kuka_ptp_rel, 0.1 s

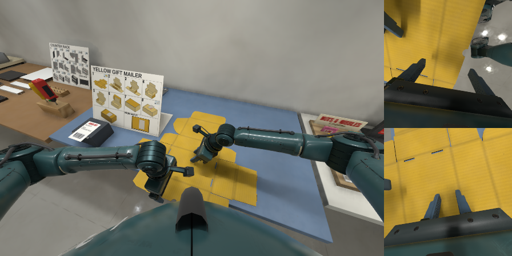R joints 64 32 -92 98 68 -47 -3, 457 -13 18, 17 48 -86, 94 -34 0, 36. L joints 59 36 -86 127 55 -91 -20, 318 87 53, 12 -4 -99, -93 34 -12, 104. Torso joints 389. Base. Head 0 45. Camera 110 0 540, 71 0 -71, 0 -100 0

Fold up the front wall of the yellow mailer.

; hold
